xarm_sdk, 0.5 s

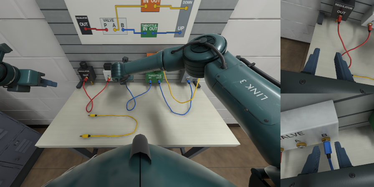R 609 92 91, 70 -1 -71, 1 -100 2, 34. L 425 395 201, 63 2 -78, 1 -100 -1, 34. Base. Head 0 45. Camera 111 0 456, 71 0 -70, 0 -100 0
right.set_servo_cartesian([608.9, 91.9, 90.8, 178.3, -44.5, 1.7])
right.set_gripper_position(260)
left.set_servo_cartesian([425.3, 395.2, 200.9, -179.0, -39.0, 0.1])
left.set_gripper_position(263)
base.move(0.0, 0.0, 0.0)
head.move(0.0, 44.7)

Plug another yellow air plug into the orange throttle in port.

right.set_servo_cartesian([535.0, 106.4, 120.5, 178.4, -44.4, 13.8])
left.set_servo_cartesian([425.2, 395.1, 200.9, -179.0, -39.0, 0.1])
base.move(0.1, 0.0, 0.0)
